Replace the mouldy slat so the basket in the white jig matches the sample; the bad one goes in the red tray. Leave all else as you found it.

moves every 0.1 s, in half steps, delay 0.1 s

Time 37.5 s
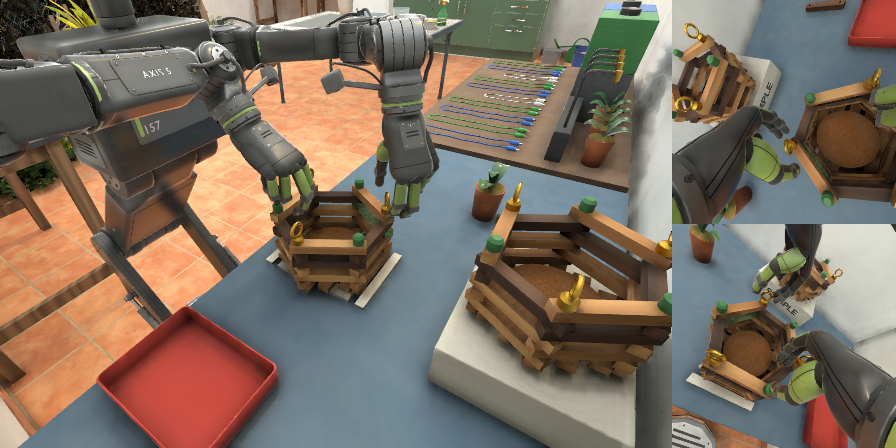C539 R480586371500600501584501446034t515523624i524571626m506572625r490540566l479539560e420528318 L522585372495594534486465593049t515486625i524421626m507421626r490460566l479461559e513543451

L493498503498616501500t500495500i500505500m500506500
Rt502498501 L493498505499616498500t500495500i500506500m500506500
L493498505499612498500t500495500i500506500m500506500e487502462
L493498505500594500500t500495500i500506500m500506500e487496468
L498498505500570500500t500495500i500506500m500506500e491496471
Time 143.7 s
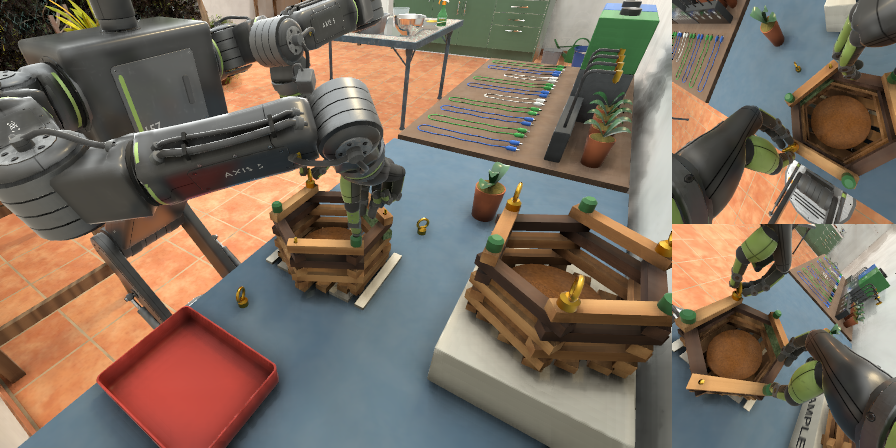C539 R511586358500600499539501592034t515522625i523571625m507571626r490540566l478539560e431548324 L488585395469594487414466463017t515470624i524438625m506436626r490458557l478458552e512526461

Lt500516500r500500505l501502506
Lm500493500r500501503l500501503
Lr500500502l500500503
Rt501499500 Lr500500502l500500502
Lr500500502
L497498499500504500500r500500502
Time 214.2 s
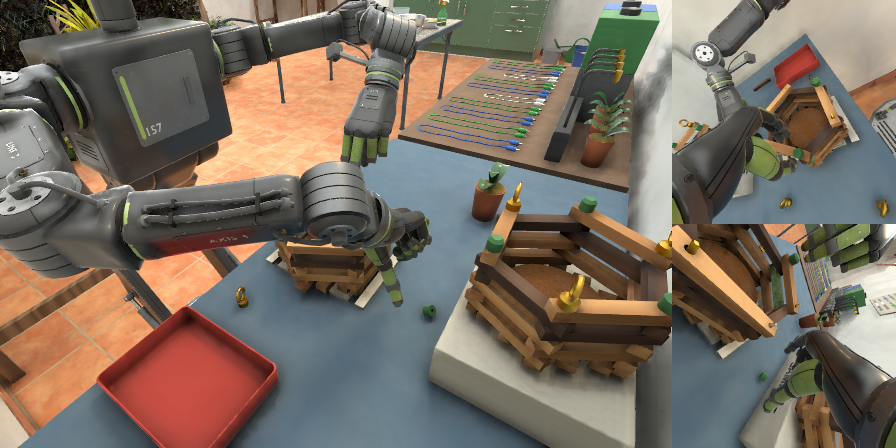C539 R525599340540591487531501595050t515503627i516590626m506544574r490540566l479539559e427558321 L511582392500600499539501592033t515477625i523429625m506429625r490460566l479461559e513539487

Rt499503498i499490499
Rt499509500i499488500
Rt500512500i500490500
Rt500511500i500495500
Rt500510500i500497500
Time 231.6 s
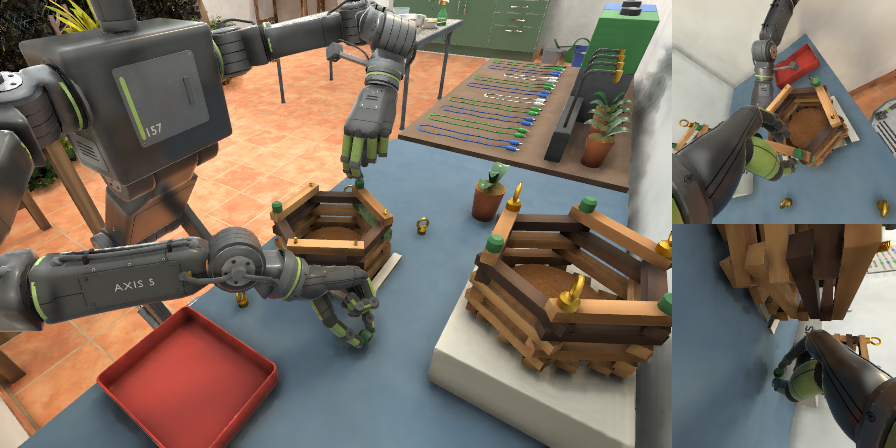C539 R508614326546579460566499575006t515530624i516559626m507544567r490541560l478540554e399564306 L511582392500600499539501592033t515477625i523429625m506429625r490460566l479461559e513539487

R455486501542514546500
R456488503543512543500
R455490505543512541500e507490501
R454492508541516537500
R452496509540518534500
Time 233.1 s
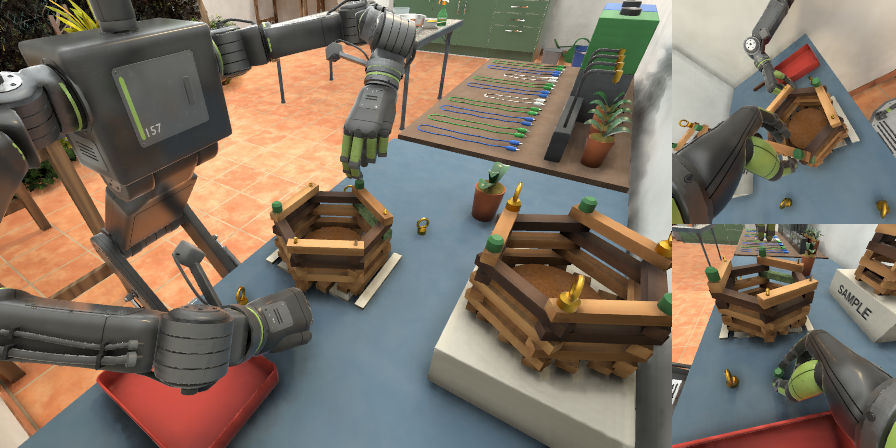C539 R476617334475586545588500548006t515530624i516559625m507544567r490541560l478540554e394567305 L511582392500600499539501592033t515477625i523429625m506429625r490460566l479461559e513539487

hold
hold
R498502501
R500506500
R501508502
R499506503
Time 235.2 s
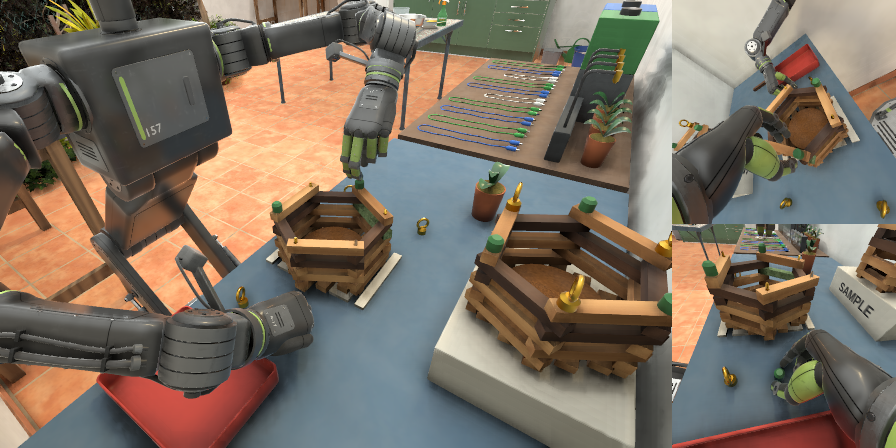C539 R476619334475586545588500548016t515524624i515567626m507544570r490541562l478539556e395568306 L511582392500600499539501592033t515477625i523429625m506429625r490460566l479461559e513539487

Rm499499503r500499503l501499502
Rm499500502r500500502l500500502
Rt500496500i500504500m500500502
Rm500501502
Rl500501501
hold
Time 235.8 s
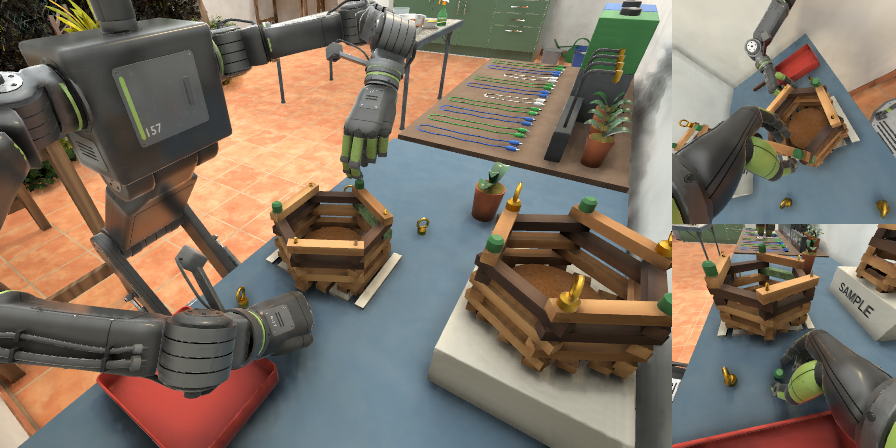C539 R476619334475586545588500548020t515522624i515571626m506544574r490540566l479539559e395568306 L511582392500600499539501592033t515477625i523429625m506429625r490460566l479461559e513539487

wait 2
R499494503
R499480503
R496464502499500498500
R494458502493498494500
R489454505483496490500
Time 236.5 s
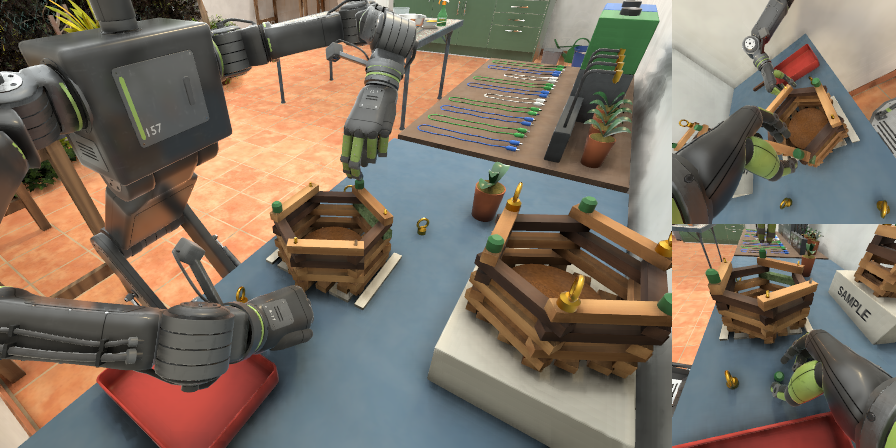C539 R476614334476586544588500548020t515522624i515571626m506544574r490540566l479539560e393565305 L511582392500600499539501592033t515477625i523429625m506429625r490460566l479461559e513539487

R479446506461492477500
R472442511445490466500
R472450511450490466500
R478462509462492475500e461468494
R489480505480496487500
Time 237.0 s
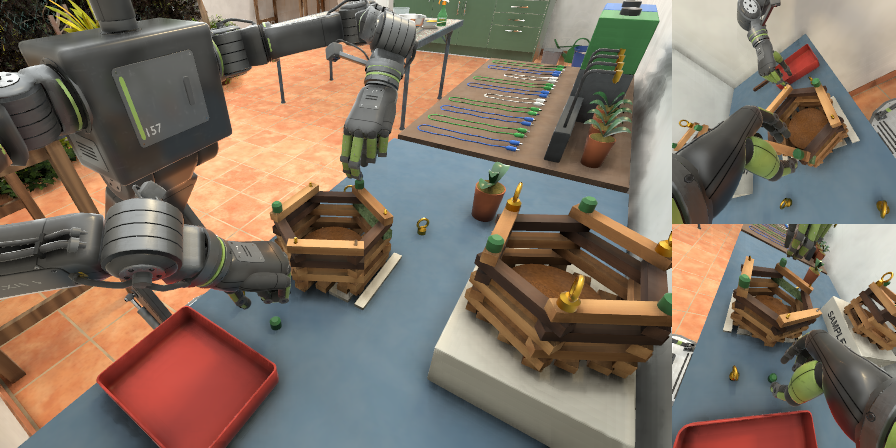C539 R471601335497600506583499555020t515522624i515571626m506544574r490540566l479539560e380555302 L511582392500600499539501592033t515477625i523429625m506429625r490460566l479461559e513539487

hold
R501500502
hold
hold
hold
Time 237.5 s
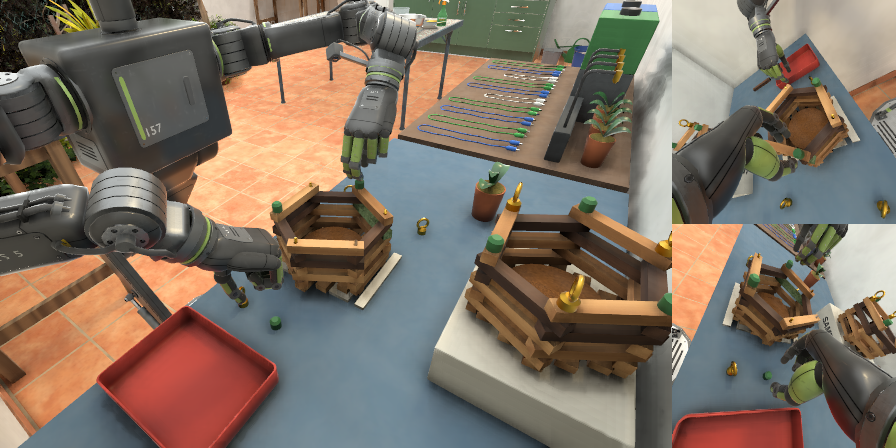C539 R471600335501600501583499556020t515522624i515571626m506544574r490540566l479539560e379554301 L511582391500600499539501592033t515477625i523429625m506429625r490460566l479461559e513539487

hold
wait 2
Rt500496501i500506501m500500505
Rt500485502i501517502m499505524
Rt500474500i503524500m498530544
Rt500472498i507524498m499550542
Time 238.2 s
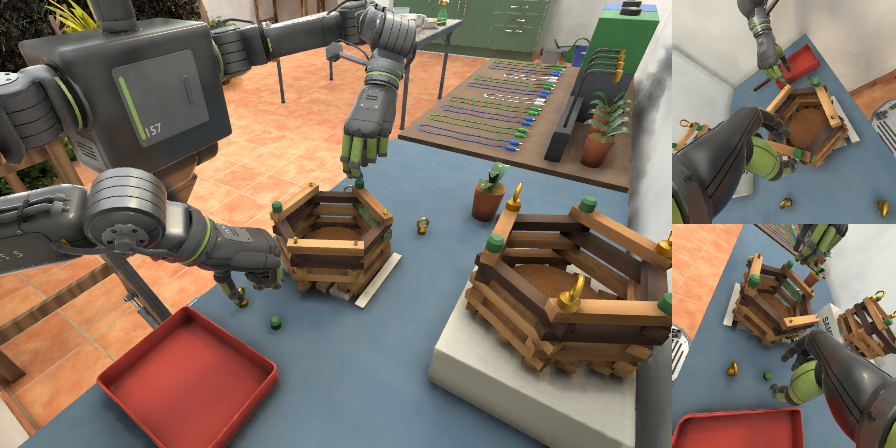C539 R471600335501600501583499556037t515513626i516584628m506545592r490540566l479539560e379554301 L511582391500600499539501592033t515477625i523429625m506429625r490460566l479461559e513539487

Rt500480497i506518497m500548523
Ri505509498m503532505
Ri502503499m502517500
Rm501509500
R499494503500498500500t500506501i500493501m500491500
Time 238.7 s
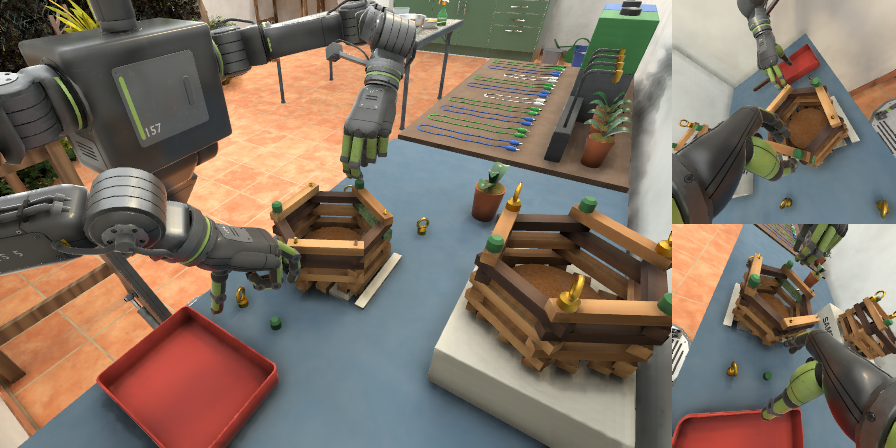C539 R471600335501600501583499556096t515488623i523605625m506604625r490540566l479539560e379554301 L511582392500600499539501592033t515477625i523429625m506429625r490460566l479461559e513539487

R501478508498492501500t500516502i500488501
R502458516498486501500t500515501m500489500
R506436532500476500500t500512500i501495498m500488500
R511426549500468500500t500509500i501494499m500488500
R519440574500462500500t500512500i500490500m500488500
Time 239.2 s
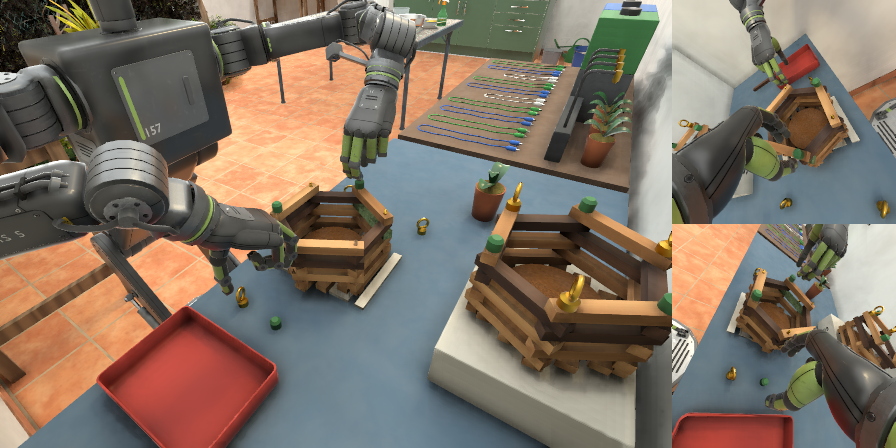C539 R472589340500600500574499567069t515506625i524591626m506587625r490540566l479539560e386551302 L511582391500600499539501592033t515477625i523429625m506429625r490460566l479461559e513539487

R523464594500460500500t500511500i500488500m500488500e580482515 Le500500500
R525482604500462500500t500510500i500489500m500490500e584484522
R526492606500464500500t500508500i500489500m500495500
R526496608500464500500t500502500i500494500m500497500
R526496606500464500500i500499500m500499500
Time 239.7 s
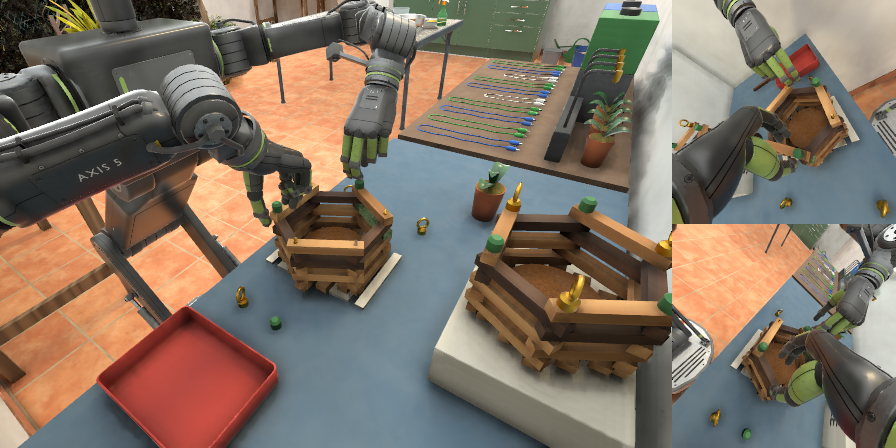C539 R479582366500600500545500589038t515521625i524573626m506573625r490540566l479539560e410548309 L511582392500600499539501592033t515477625i523429625m506429625r490460566l479461559e513539487

R526496606500464500500t500504499i500498499m500497499l500500499
R526496606499464498500t500501500i500498500m500499500l501500500e589494561 L498498501500504500500
R523496601499466498500t500505499i500496499m500498499r500500499e579494563 L498498501500524500500
R519498585502470499500t500499500i500500501m500501500r500500501e568502561 L496498502500544500500
R514508555502480499500t500499500i500501500e543506543 L498498501500560500500e503506480
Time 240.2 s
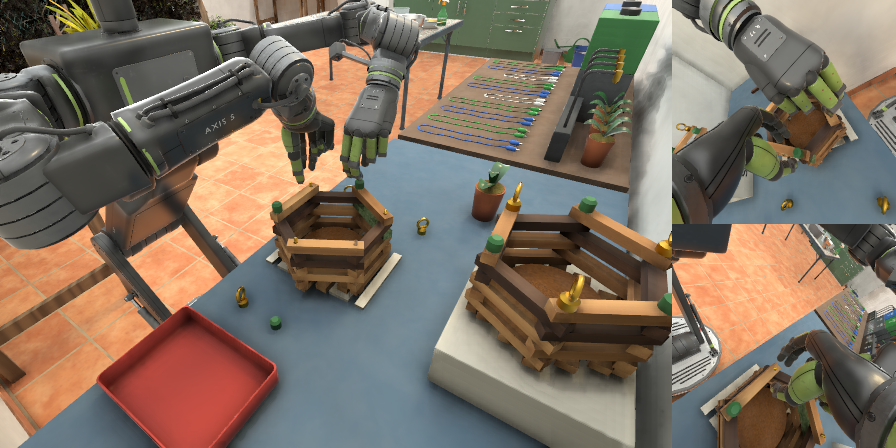C539 R487582395500600499512501599032t515524624i524570625m506570625r490540566l479539559e433547325 L511582392500600499551501586033t515477625i523429625m506429625r490460566l479461559e514540484

R506514526499490498500t500499500 L497502499499562498500e507512448
R499510509 L495510498502546499500
R496502502502500499500 L496516500502522499500
Rr500500499 L497506503500508500500
L497502503
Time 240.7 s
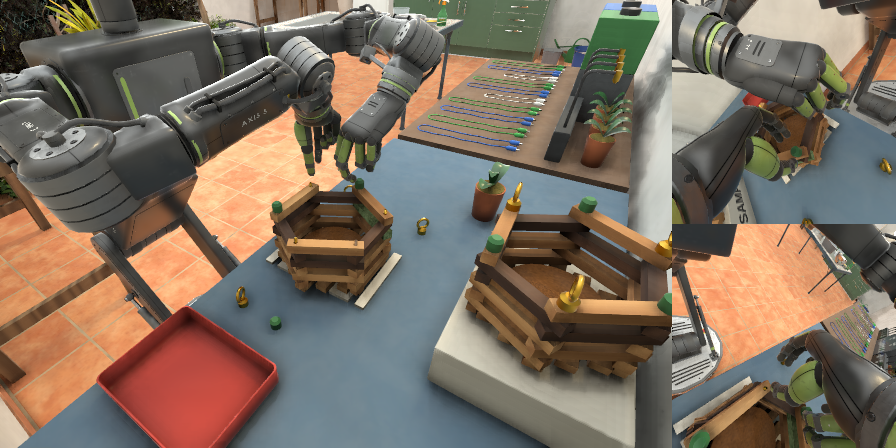C539 R489584401500600500505500600034t515523624i524571625m506571625r490540567l479539560e435549328 L511585392500600500580500560033t515477625i523429625m506429625r490460566l479461559e515543476

hold
hold
hold
hold
hold
hold
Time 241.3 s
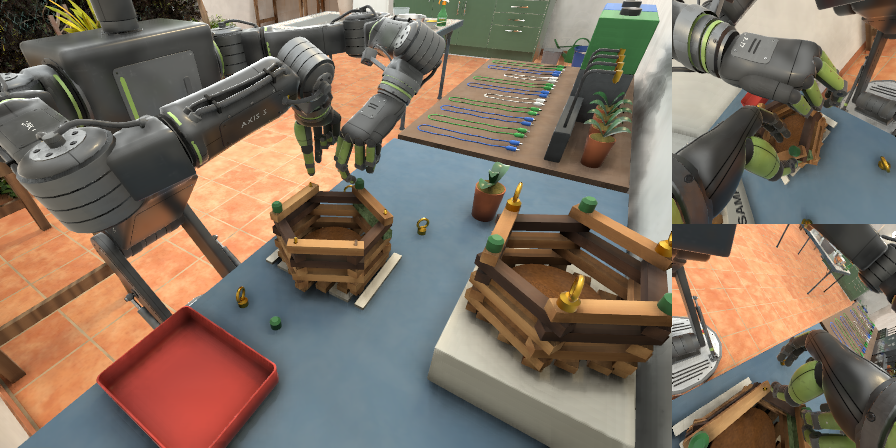C539 R489584401500600500505500600034t515523624i524571625m506571625r490540566l479539560e435549328 L511585392499600500580501560033t515477625i523429625m506429625r490460566l479461559e515543476

hold
R496498500
R495498498
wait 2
R497500499 L497500499
R496510500 L499510498
R496520500 L501522497e501504497
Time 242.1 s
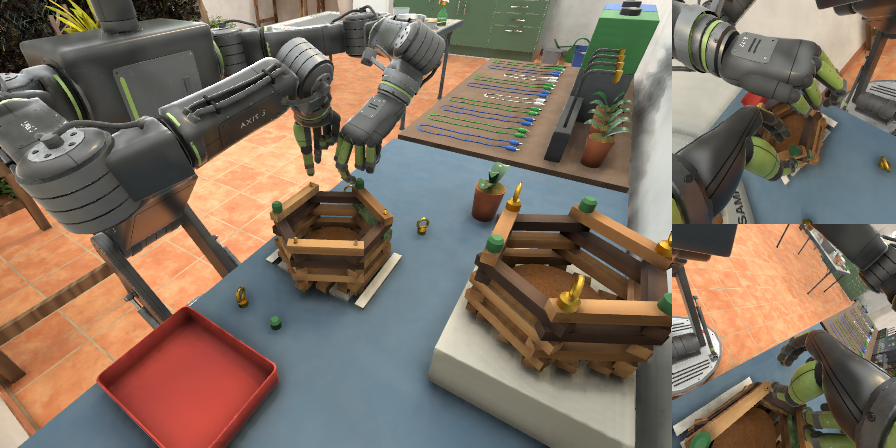C539 R488585401500600500505500600034t515523624i524571625m506571625r490540566l479539560e435550328 L511586392499600500580501560033t515477625i523429625m506429625r490460566l479461559e515544476

R496520500 L502528499
R497518499 L499530498499500498500t500494500i500504501m500505500
R497518499 L498530501
R496516500 L498520501t500494500i500505500m500505500
R496518500t500500501 Lt500494500i500507500m500505500
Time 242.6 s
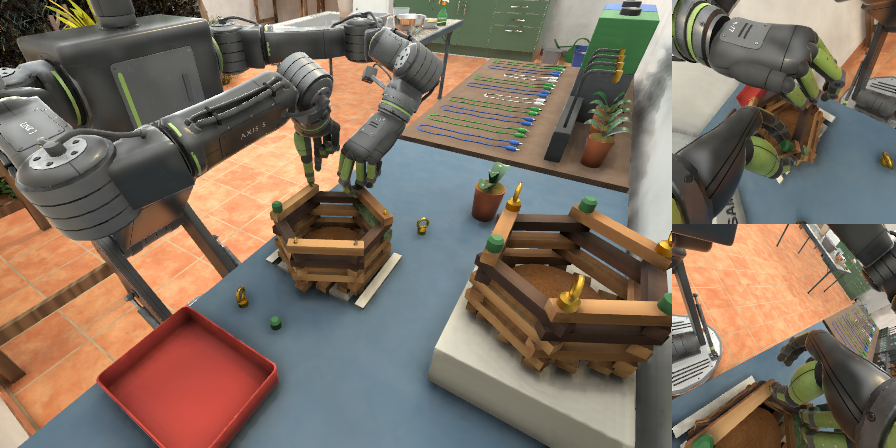C539 R488589401501600500506500600034t514522624i524571625m506571625r491540566l479539560e434551327 L512594392500600500580500560023t515472625i523433626m506434625r490460566l478461559e516546476

L499502498t500495500i500506500m500505500
Lt500495500i500506500m500505500
Lt500493499i500507499m500506499
Rt502499501 Lt500492499i500507499m500507499
Rt502498501 Lt500491499i500508499m500507499
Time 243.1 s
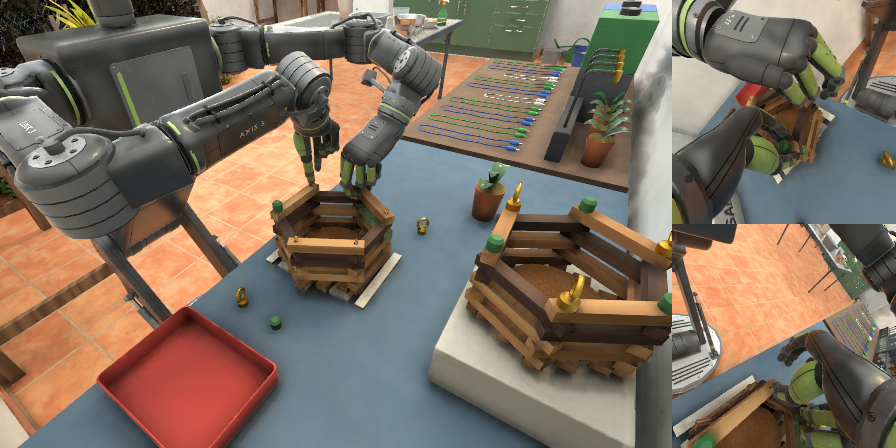C539 R488589401501600499506501600033t514524624i524571625m506571625r491540566l479539560e435551327 L512594392500600500580500560016t515470626i524440626m506437626r490460566l478461559e515547476

Lt500490499i500508499m500508499
Lt500488498i499509499m500509498
Rt503496502 Lt500486498m500510498
Lm499510498
Rt504495502 Lm499511498
